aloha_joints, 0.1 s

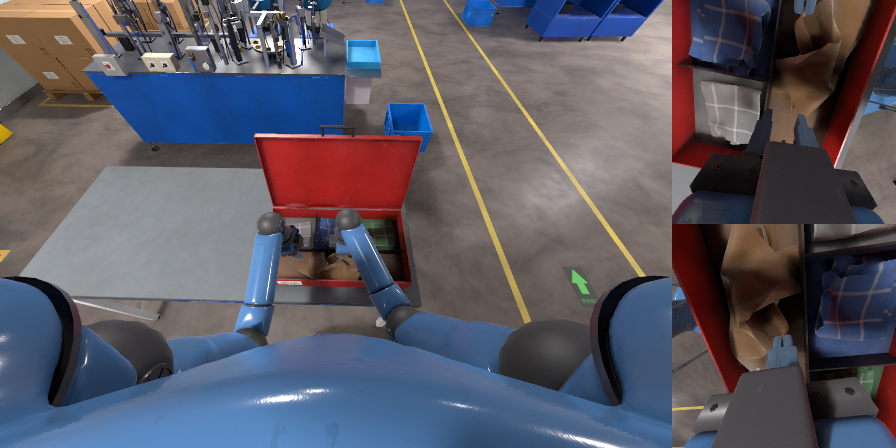R joints -25 11 91 6 -100 -66, 461 -15 881, -2 10 -99, 100 4 -1, 2. L joints -5 1 107 12 -101 -84, 460 139 906, 10 -21 -97, -99 2 -11, 33. Torso joints 759. Base. Head 0 58. Camera 99 0 1671, 53 0 -85, 0 -100 0
[-0.083, 0.023, 1.859, 0.208, -1.757, -1.471, 0.35, -0.435, 0.190, 1.589, 0.101, -1.749, -1.158, 0.02, 0.759, 0.000, 0.000, 0.000, -0.001, 1.013]

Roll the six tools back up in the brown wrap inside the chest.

[-0.083, 0.022, 1.860, 0.208, -1.757, -1.471, 0.35, -0.435, 0.172, 1.640, 0.102, -1.762, -1.156, 0.00, 0.759, 0.000, 0.000, 0.000, 0.000, 1.013]
